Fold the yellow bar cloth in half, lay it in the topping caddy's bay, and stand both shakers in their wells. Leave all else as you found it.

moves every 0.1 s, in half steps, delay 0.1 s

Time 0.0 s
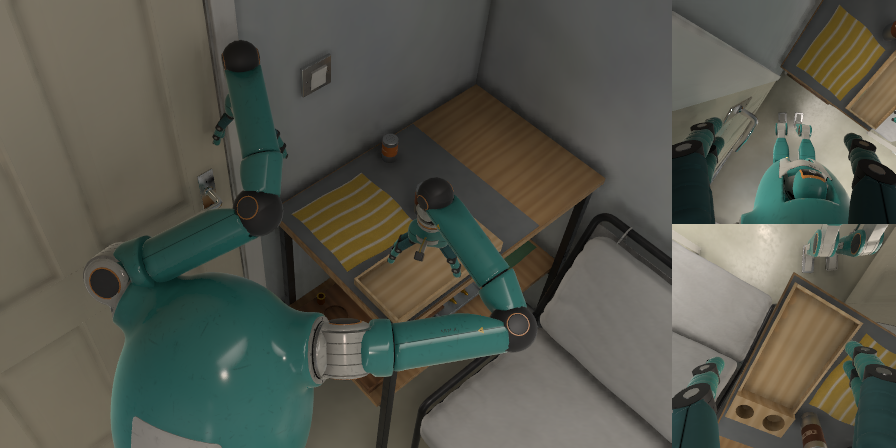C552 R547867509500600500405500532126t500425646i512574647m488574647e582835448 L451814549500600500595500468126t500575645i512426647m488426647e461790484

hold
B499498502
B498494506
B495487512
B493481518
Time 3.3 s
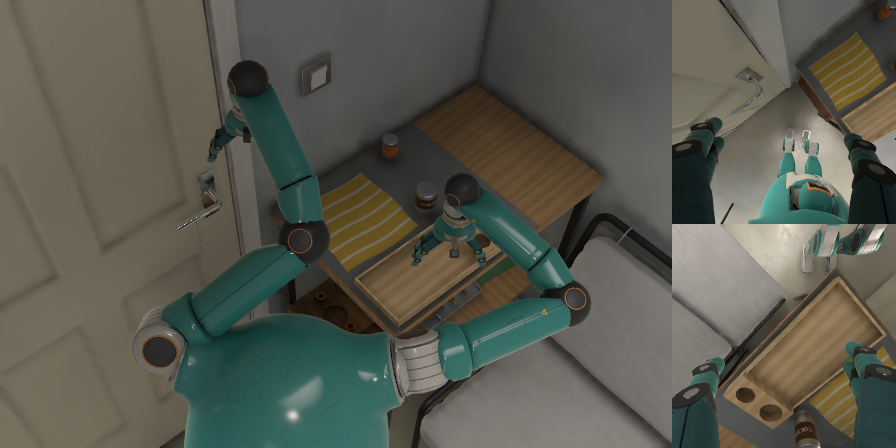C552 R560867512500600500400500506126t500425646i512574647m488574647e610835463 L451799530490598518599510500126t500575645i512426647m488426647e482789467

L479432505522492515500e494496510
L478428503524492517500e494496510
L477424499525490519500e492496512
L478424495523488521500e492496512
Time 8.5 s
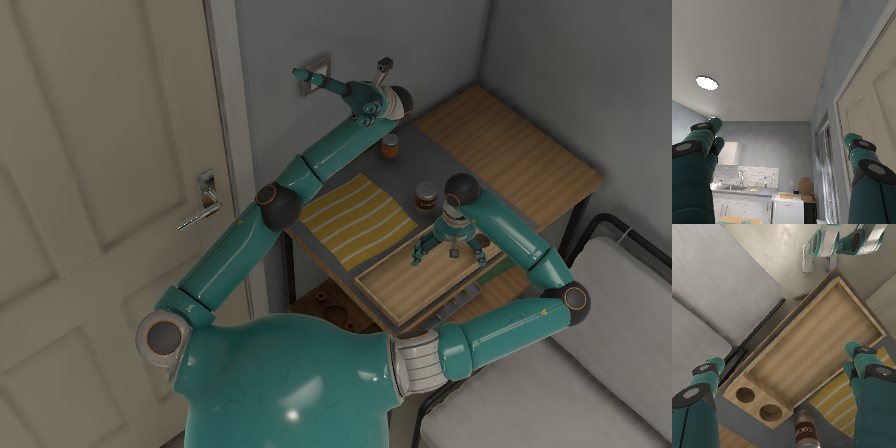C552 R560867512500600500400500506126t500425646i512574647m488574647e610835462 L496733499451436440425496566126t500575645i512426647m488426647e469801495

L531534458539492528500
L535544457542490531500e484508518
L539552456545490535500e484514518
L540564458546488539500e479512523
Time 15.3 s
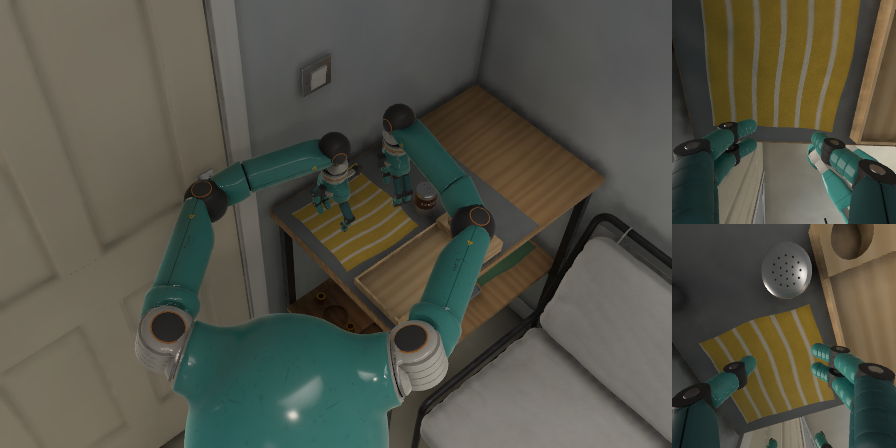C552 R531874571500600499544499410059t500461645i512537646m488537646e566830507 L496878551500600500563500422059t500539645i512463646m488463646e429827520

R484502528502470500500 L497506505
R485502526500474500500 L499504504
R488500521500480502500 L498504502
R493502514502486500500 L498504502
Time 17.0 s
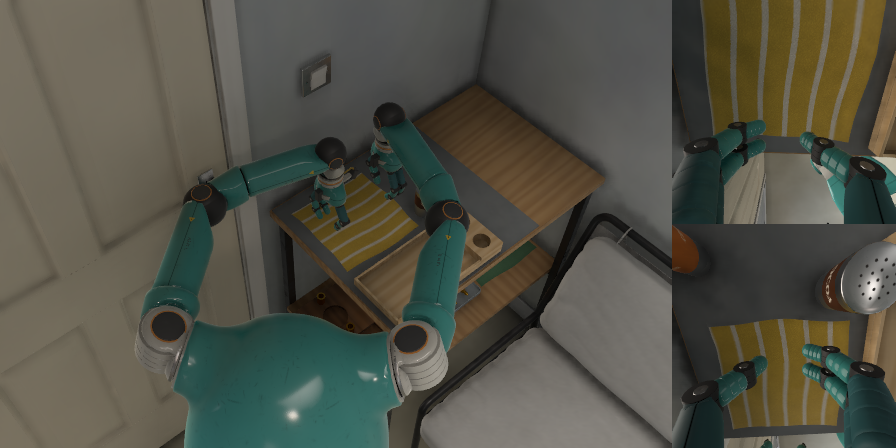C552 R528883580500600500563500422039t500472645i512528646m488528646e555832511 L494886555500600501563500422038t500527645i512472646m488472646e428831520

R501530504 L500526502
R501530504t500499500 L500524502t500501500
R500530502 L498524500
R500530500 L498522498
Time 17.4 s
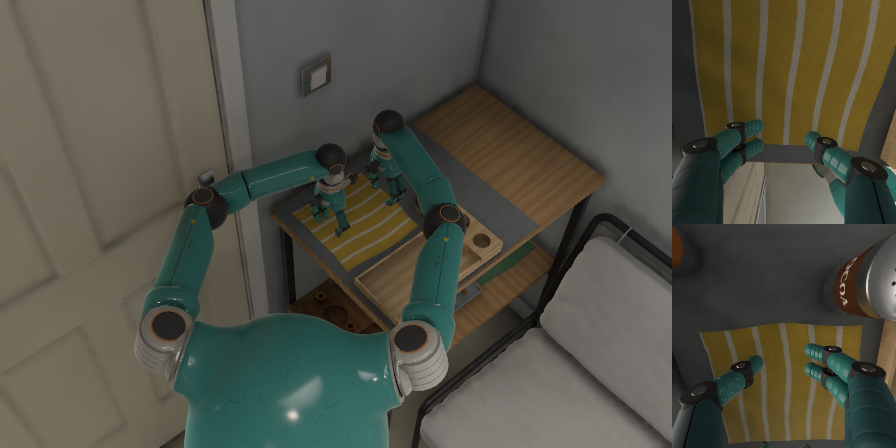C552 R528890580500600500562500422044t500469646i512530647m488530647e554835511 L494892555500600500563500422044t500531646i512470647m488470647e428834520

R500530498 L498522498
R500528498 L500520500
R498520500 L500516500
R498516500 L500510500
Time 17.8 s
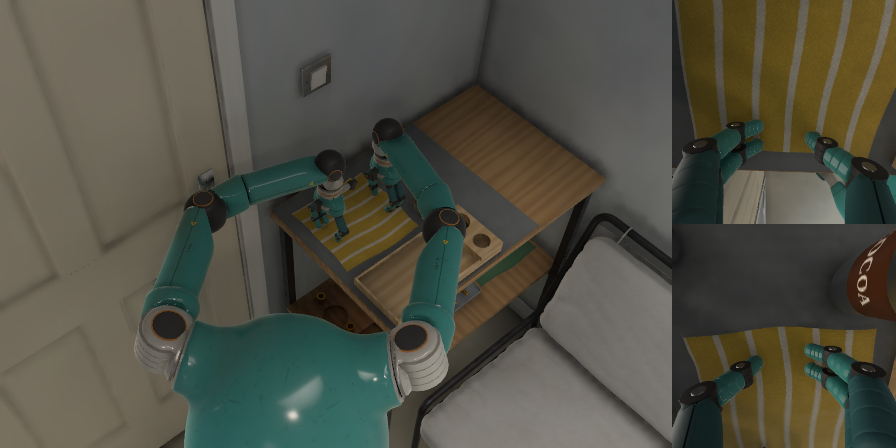C552 R527896580500600500563500422044t500469646i512530647m488530647e554839511 L494896555500600501563500422044t500532646i512470647m488470647e428837520

R500512498 L500506500
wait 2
L502500500
hold
R500502500
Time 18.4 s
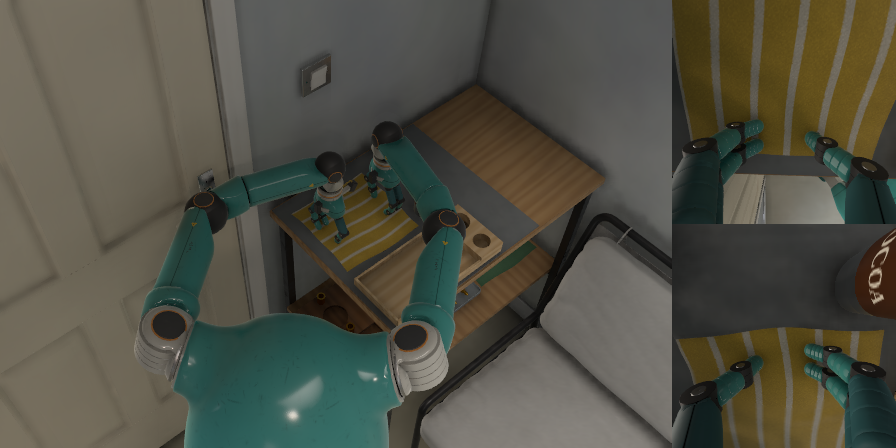C552 R527898580500600500563500422044t500469646i512530647m488530647e555840510 L494897555500600501563500422044t500532646i512470647m488470647e428837520

L500502500
R498504500 L500506500
R498506502 L500508500
L500506502
hold
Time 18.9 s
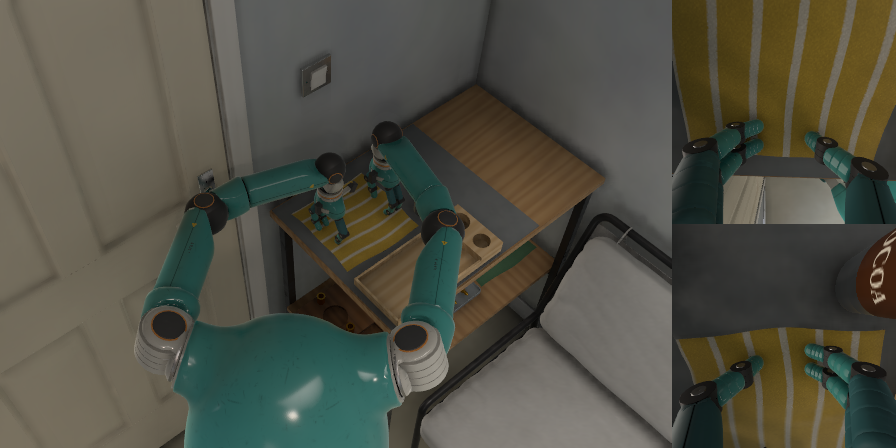C552 R527898580500600500562500422045t500469646i512530647m488530647e554840511 L494898555500600501563500422044t500532646i512470647m488470647e428838520

hold
Rt500504500i500498500m500497500 Lt500496499i500503500m500503500
Rt500511498i500492499m500492499 Lt500490498i500507499m500507499
Rt500518495i500487497m500487497 Lt500484495i500512497m500512497
Rt500516495i500487497m500486497 Lt500486496i500511497m500512497
Rt500507498i500492499m500489498 Lt500494499i500507499m500508499
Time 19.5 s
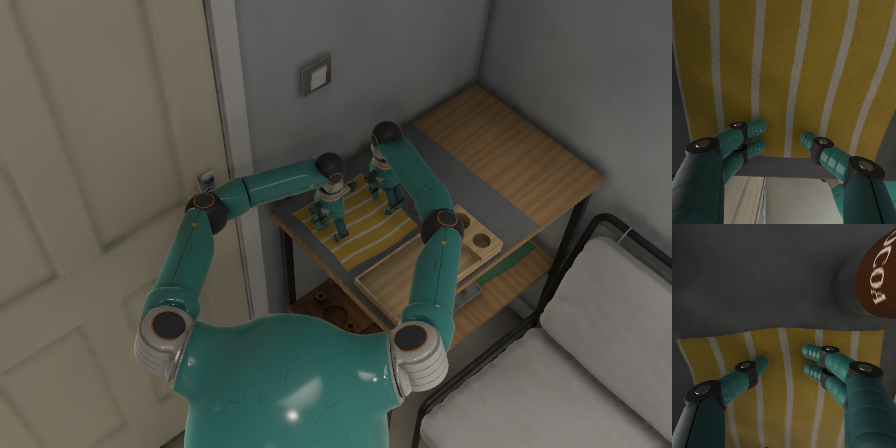C552 R527898580500600500562500422031t500478644i512525646m488528646e554840511 L494898556500600501563501422031t500523644i512475646m488474646e428838520

Rt500489504i500506502m500504502 Lt500509503i500494502m500494502
Lt500511504m500492503
Rt500489503i500509502m500509503 Li500492502m500491503
Ri500507502m500508502 Lt500505501i500494501m500492502
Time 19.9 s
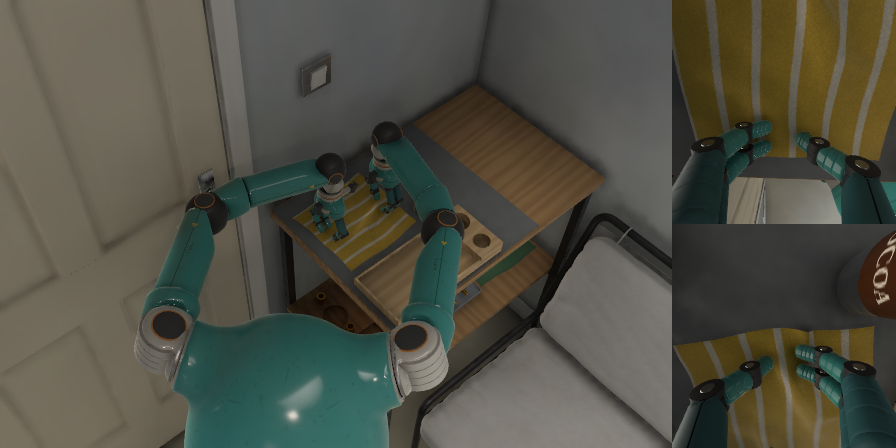C552 R527898580500600500563500422029t500477645i512522646m488523646e554840511 L494898555500600501563500422030t500524645i512476646m488477646e428838520

Rt500495501i500506502m500508502 Lt500505501i500496501
Rt500495501i500506501m500508502 Lm500492501
Rt500499500i500502501m500503501 Lt500500501i500501501m500498501
Rt500507498i500496499m500496499 Lt500492498i500506499m500506499
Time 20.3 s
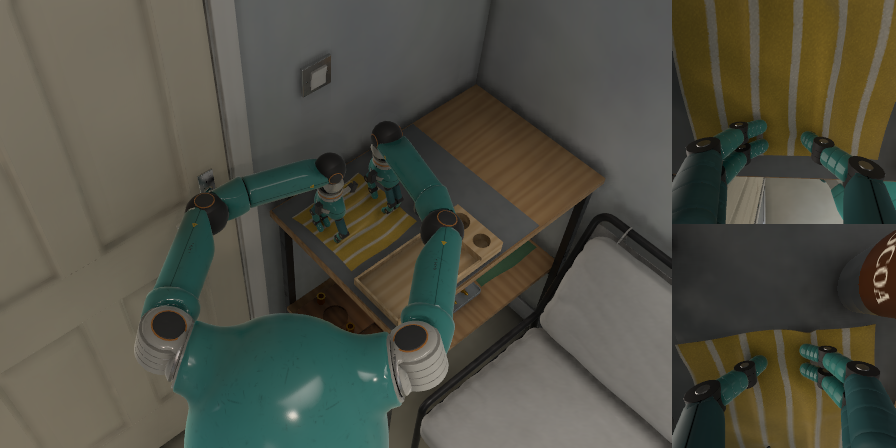C552 R527898580500600500563500422035t500473646i512525646m488525646e554840511 L494898555500600501563500422036t500527645i512474646m488475646e428838520

Rt500515496i500490498m500490498 Lt500482494i500513496m500515496
R502506500t500521493i500485496m500485496 Lt500475490i500519493m500520493
Rt500515495 Lt500485495i500513496m500514496
Rt500493503i500503501m500503501 Lt500511505i500494503m500492503
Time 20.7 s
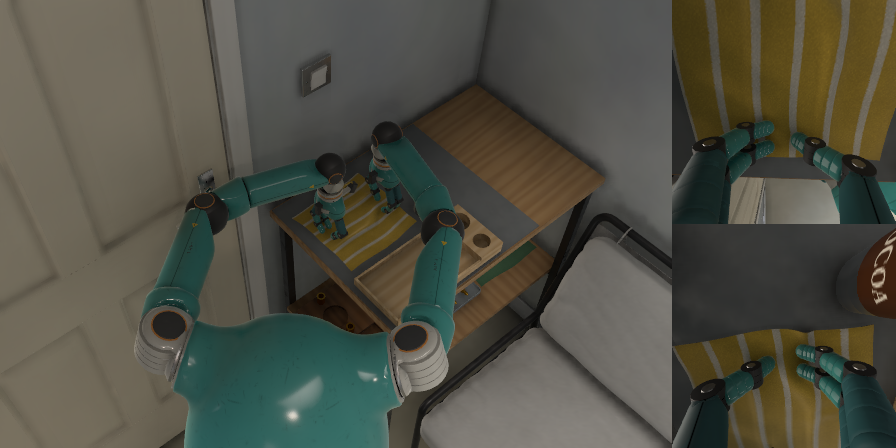C552 R527899580500600500562500422010t500489641i512515644m488516644e554840511 L494899555500600501563500422002t500508639i512488642m488489642e428838520

Rt500486505i500509503m500509503
Rt500487505m500512504
Rt500493502i500507502m500510503 Lt500507502i500494502m500494502
Rt500497501i500504501m500505502 Lt500502501i500498501m500498501
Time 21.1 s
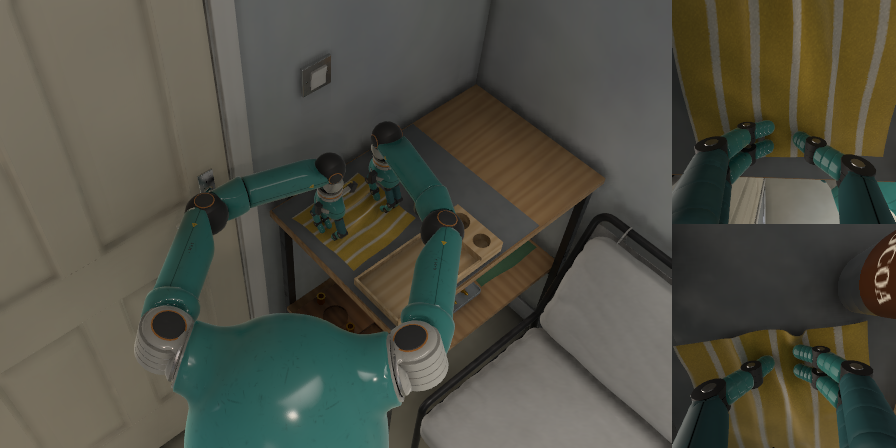C552 R527898580500600500563500422022t500480645i512519646m488519646e554840511 L494898555500600501563500422022t500520645i512480646m488480646e428838520

Rt500506499i500496500m500497500 Lt500495499i500504499m500503499
Rt500514495i500489497m500490497 Lt500488496i500509497m500509497
Rt500522491i500483494m500484494 Lt500483494i500513496m500513496
Rt500515494i500486496m500487496 Lt500488495i500510497m500510497
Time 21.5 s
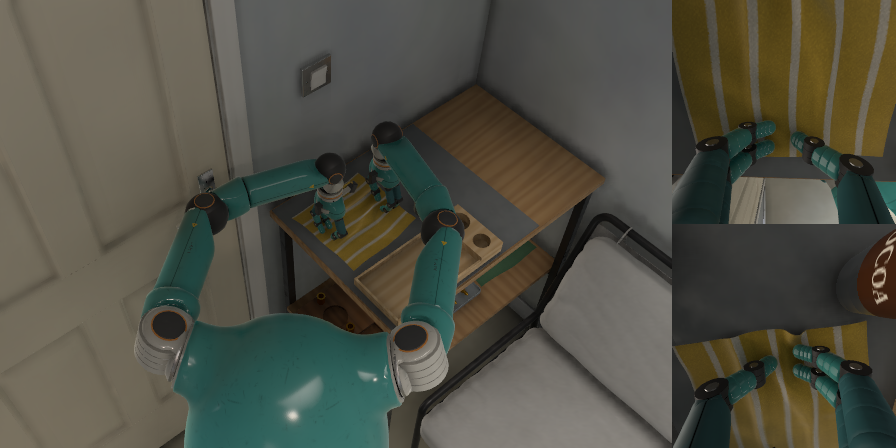C552 R527899580500600500562500422010t500488642i512515645m488515645e554840511 L494899555500600501563500422011t500513643i512485644m488485644e428838520

Rt500504499i500495499m500495499 Lt500510504i500493503m500494503
Rt500496503i500501502m500500502 Lt500513506i500492504m500492504
Rt500494504i500503502m500503502
Rt500490505i500507503m500507503
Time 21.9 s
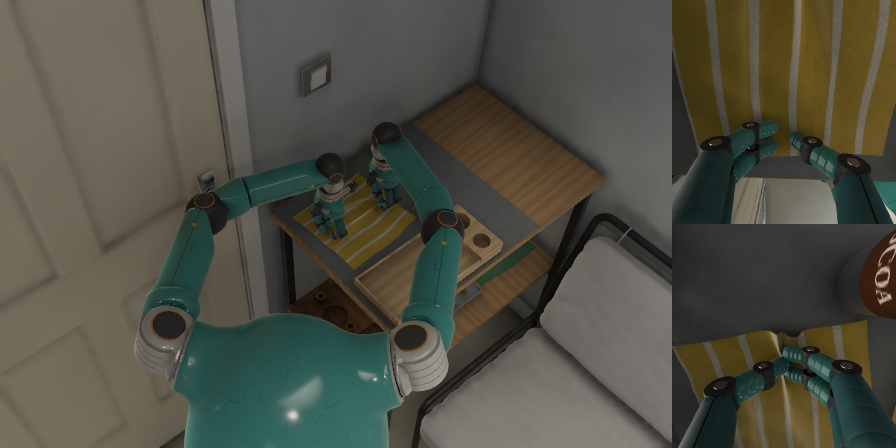C552 R527899580500600500563500422000t500494641i512508643m488508643e554840511 L494898555500600501563501422014t500516645i512484646m488484646e428838520

Rt500488505i500509503m500509503 Lt500504501i500498501
Ri500509503m500509503 Lm500497501
Rt500491503i500508503m500508503 Lt500504501i500497501
Rt500496502i500504502m500504502 Lt500502501i500499501m500499501
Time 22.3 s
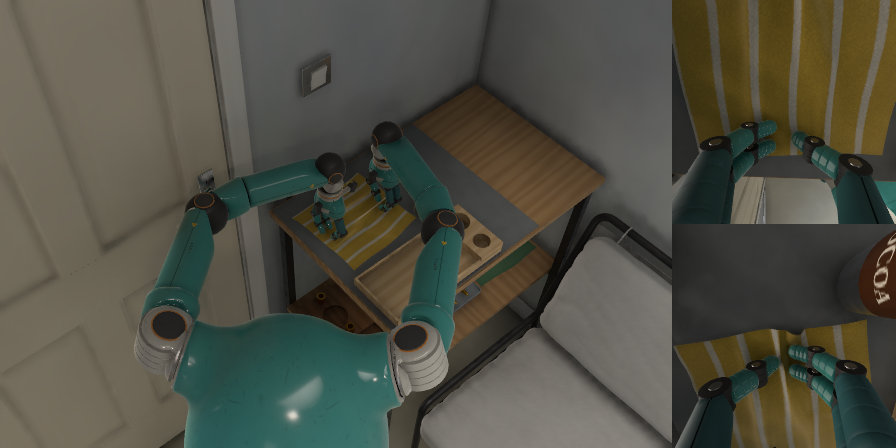C552 R527898580500600500563500422012t500485645i512514646m488514646e554840511 L494898555500600501563500422017t500518645i512484646m488484646e428838520

Rt500503500i500498500m500498500 Lt500493497i500506498m500505498
Rt500509497i500494498m500494498 Lt500484494i500512496m500512496
Rt500511495i500492497m500492497 Lt500478490i500517493m500517493
Rt500507497i500494498m500494498 Lt500485493i500513495m500513495
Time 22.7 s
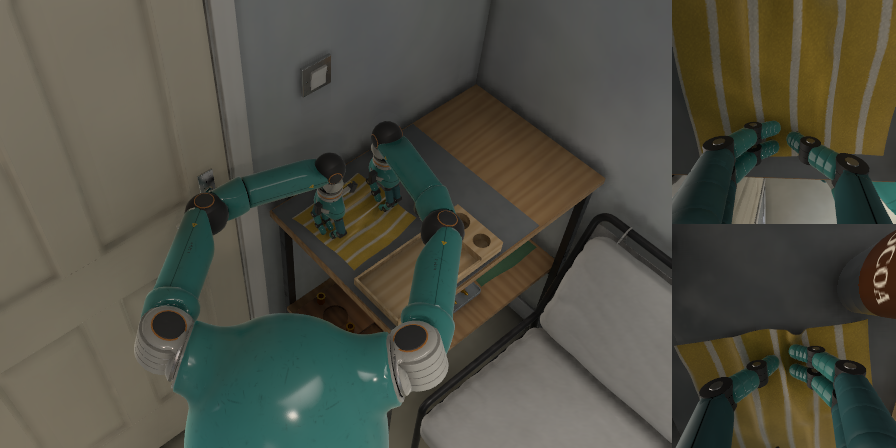C552 R527898580500600500562500422003t500491643i512511645m488511645e554840511 L494899555500600501563500422000t500504640i512494643m488493643e428838520

Rt500508497i500492498m500493498 Lt500495499i500506499m500506499
Rt500508496i500492497m500493497 Lt500512506i500492504m500492504
Rt500516492i500486494m500487494 Lt500509505i500494503m500494503
Rt500517491i500485493m500486494 Lt500500501i500501500m500501500
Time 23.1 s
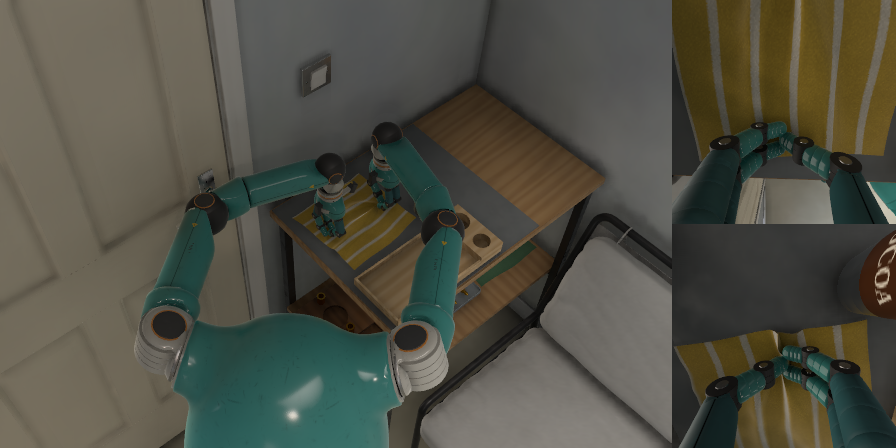C552 R527899580500600500562500422000t500496641i512507644m488505643e554840511 L494899555500600501563500422000t500507642i512493645m488493644e428838520

Rt500517490i500484492m500485493 Lt500500502i500501502m500501502
Rt500517489i500485493m500485493 Lt500499502
Rt500518488m500484492 Lt500500502i500502501m500501501
Ri500485492 Lt500498501i500504501m500503501
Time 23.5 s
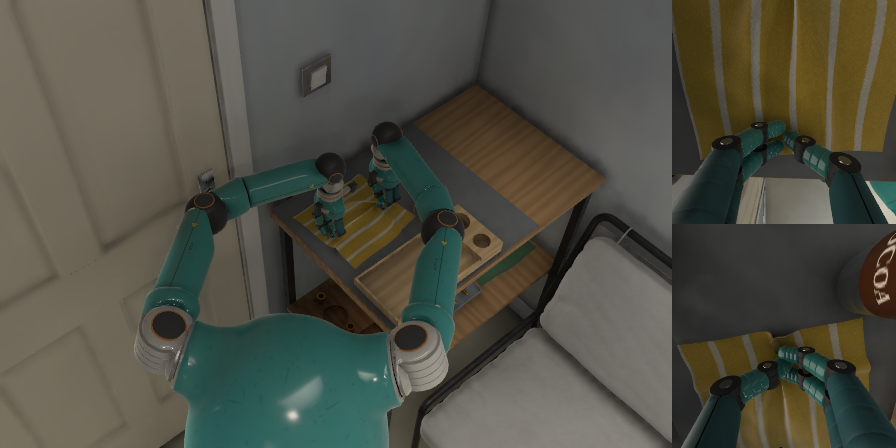C552 R527898580500600500563500422000t500499640i512502643m488502643e554840511 L494898555500600501563501422000t500507645i512494646m488493646e428838520

Rt500519488i500485492 Lt500497501m500504501
Lt500496500i500505500m500504500
Lt500495500i500505500m500505500
Ri500484491m500484491 Lt500492496i500508496m500508496
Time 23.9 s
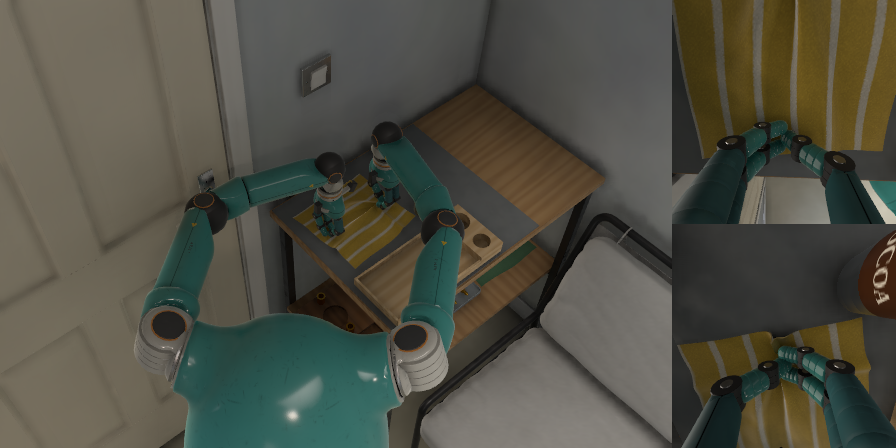C552 R527898580500600500563500422000t500500641i512502643m488502643e554840511 L494898556500600501563501422000t500505646i512496647m488495647e428838520

Rt500519487 Lt500481489i500517491m500517492
Lt500471480i500526485m500525485
R500500500 L502502500t500471479i500525485m500525485
R500498500 L504498499t500473481
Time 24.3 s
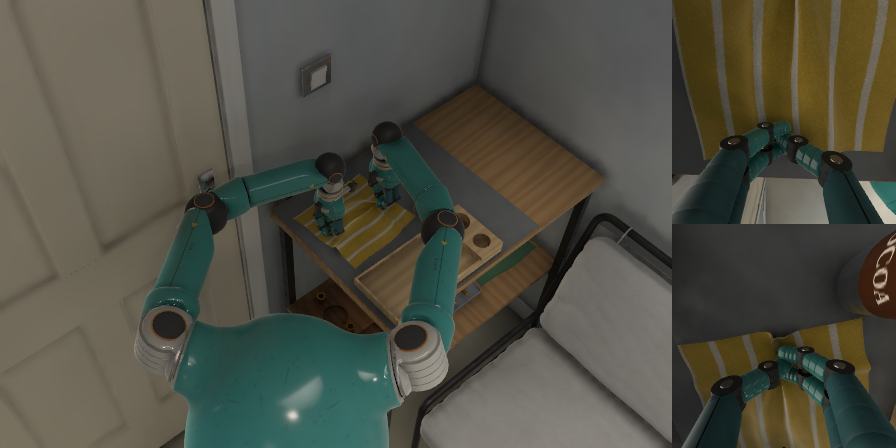C552 R527898580500600500562500422000t500500641i512502643m488502643e554840511 L494898556500600501563500422000t500498642i512502645m488502645e428838520

R500494502 L504492501t500477483m500520488
R500490502 L504488501t500481486i500516490m500516490
R500488500i500485492m500485492 L504488499t500495495i500503497m500503497
R500488498 L504488499t500509501i500491501m500491501
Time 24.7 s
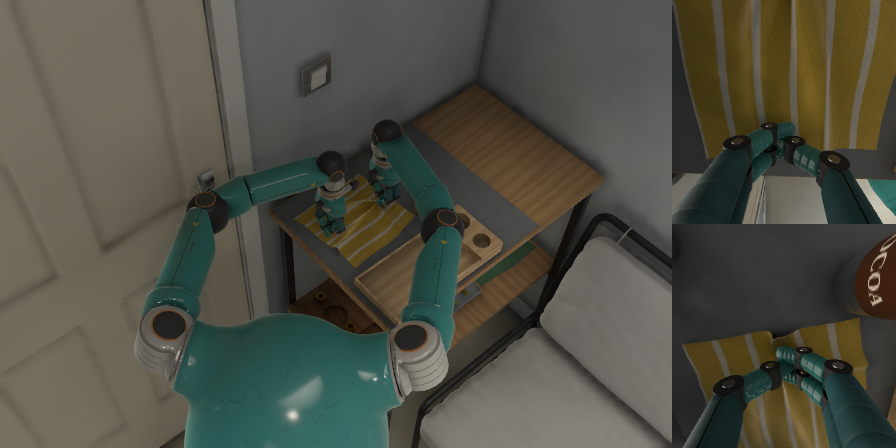C552 R527897581500600500562500422000t500502639i512500642m488500642e554839511 L495897556500600501563500422000t500497642i512504644m488503644e429837520

R500490498 L502488500t500522503i500482502m500478502
R500492500t500517488 L502492500t500514504i500487503m500488503
R500494500 L502494500t500521505i500480504m500481504
Rm500485492 Lt500523503i500477503m500480502
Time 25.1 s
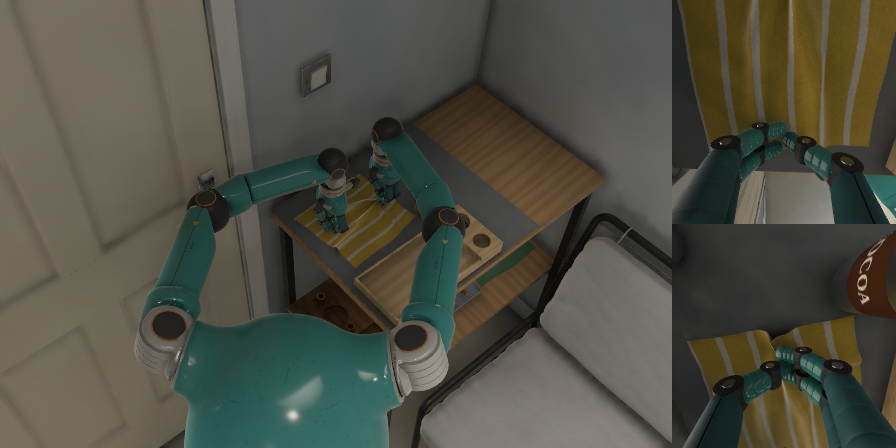C552 R527895580500600500563500422000t500502639i512500642m488500642e554838511 L495894555500600501563500422007t500513645i512489646m488488646e429836520

R500498502 Lt500519501i500480501m500482501
L500500500m500487500
hold
Rt500518488
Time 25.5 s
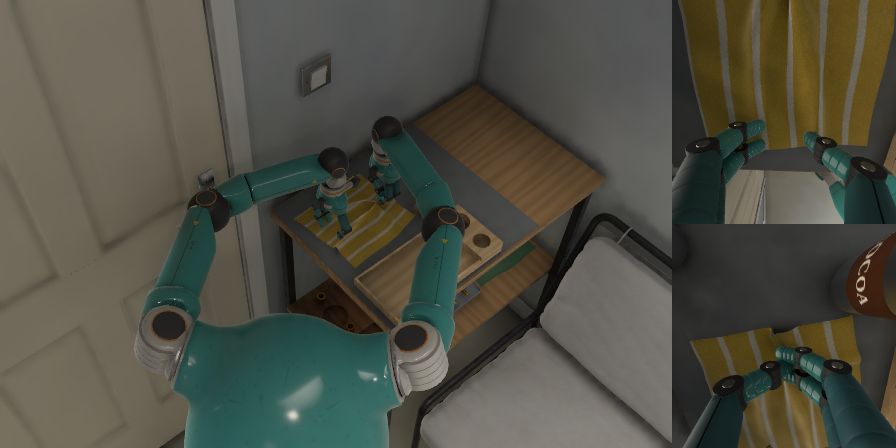C552 R527894581500600500562500422000t500502640i512500642m488500643e554838511 L495894555500600501563500422044t500531646i512470647m488470647e430835520

R500498500 L500498500
R500492500i500485492 L500492500
R500488500t500515490i500488493m500487493 L500488500
R500486500t500503498i500498499m500498498 L500486500
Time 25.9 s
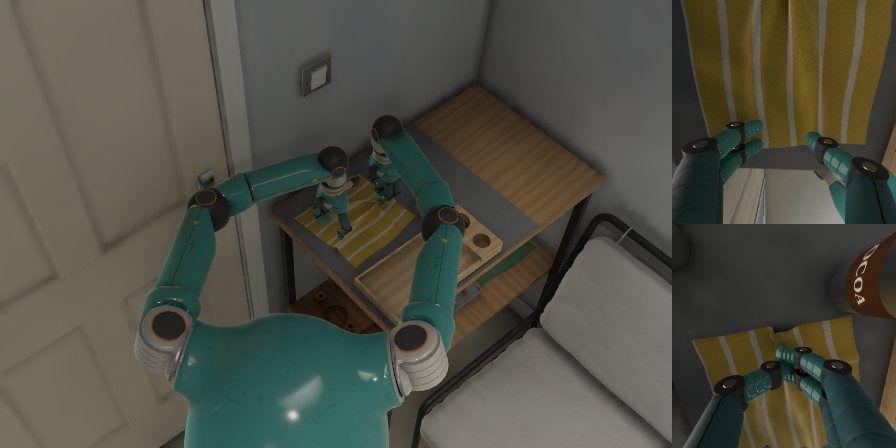C552 R527893581500600500563500422000t500502640i512500643m488500643e554838511 L495893555500600501563500422045t500532646i512470647m488469647e430835520

R500486498t500487504i500511503m500511503 L500486500
R500486498t500475505i500524504m500524504 L500488500
R500490498t500475505i500525503m500525503 L500492500
Rt500477504i500520502m500520502
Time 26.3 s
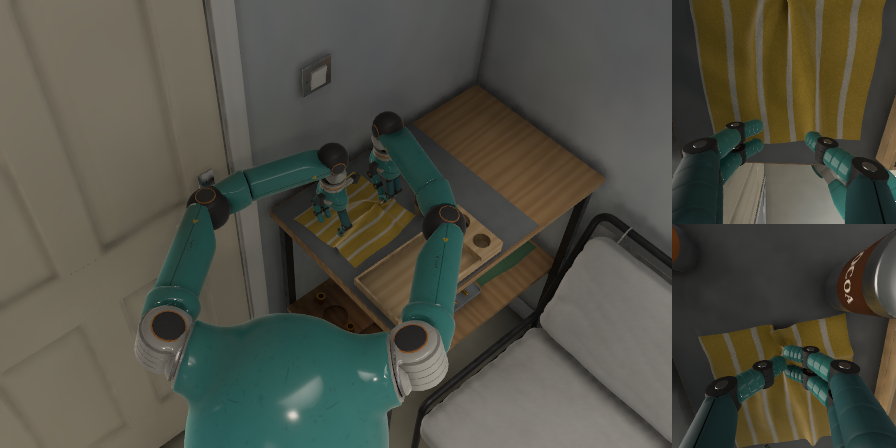C552 R527890580500600500562500422009t500488644i512513646m488513646e554836511 L495890555500600501563500422045t500532646i512470647m488469647e429833520

Rt500488501
hold
hold
Rt500497501i500503501m500503501
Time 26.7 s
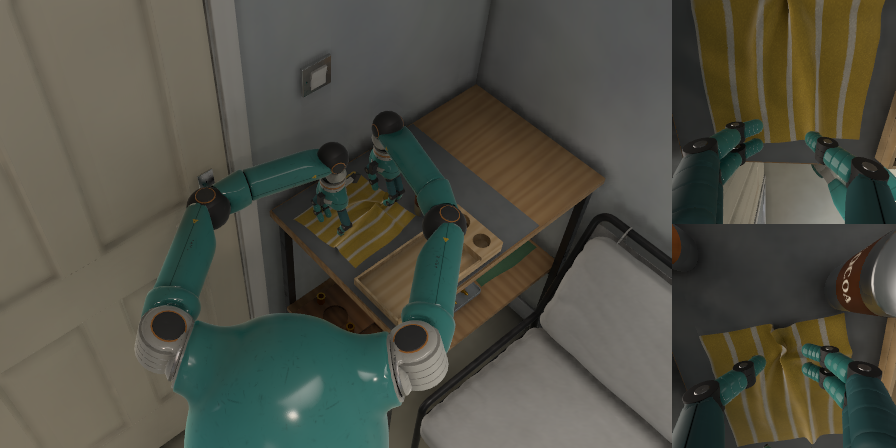C552 R527890580500600500562500422039t500471646i512528647m488528647e554836511 L495890555500600501563500422045t500532646i512470647m488469647e429833520

Rt500486504i500514503m500514503
Rt500470504i500529503m500529503
Rt500463501i500539500m500539500
Rt500468497
Ri500520496m500520496
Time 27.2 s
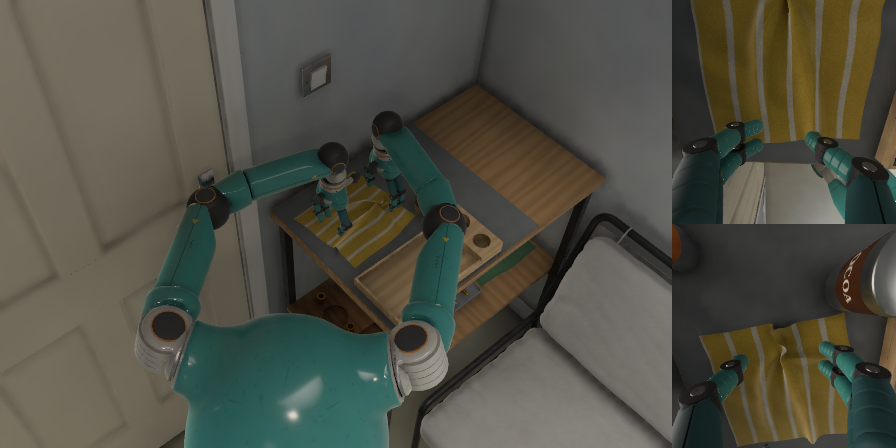C552 R527890580500600500562500422092t500445650i512554651m488554651e554836511 L495890555500600501563500422045t500532646i512470647m488469647e429833520

Rt500490496
Rt500496498i500505498m500505498
hold
Rt500505500i500496500m500496500
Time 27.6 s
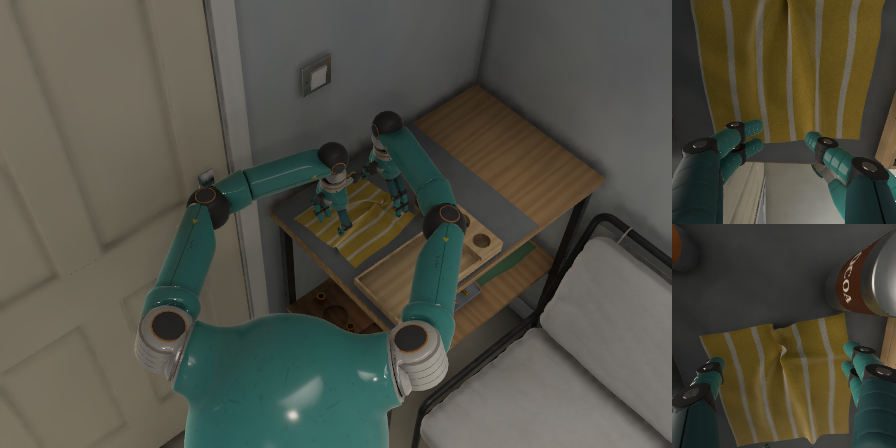C552 R527890580500600500562500422126t500425646i512573647m488573647e554836511 L495890555500600501563500422045t500532646i512470647m488469647e429833520

R498500502t500505500i500495500
R498502502t500512500i500488500m500488500
R497504505500498498500t500511500i500489500m500489500
R497506505t500509499i500489499m500490499
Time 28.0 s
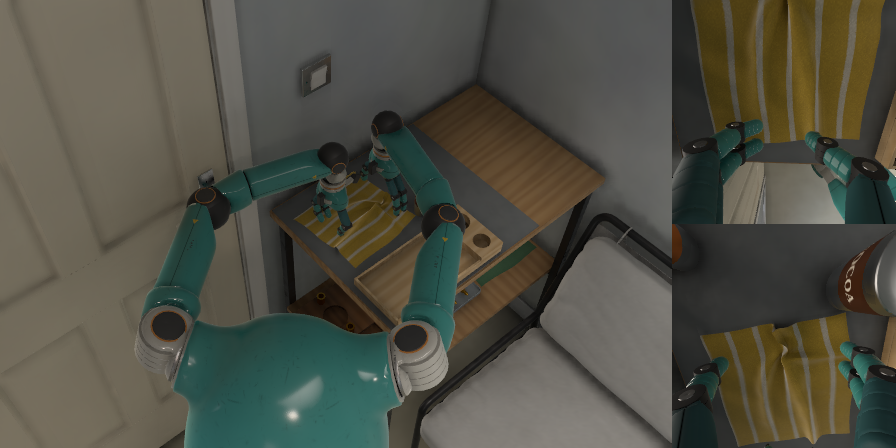C552 R527890580500600500563500422118t500432646i512567647m488567647e554836511 L495890555500600501563500422045t500532646i512470647m488469647e430833520

R495508505498500498500t500506499i500489499m500490499
R495510503t500505500i500489500m500489500
R495512503t500506500i500487500m500488500
R497514503t500507500i500487500m500488500
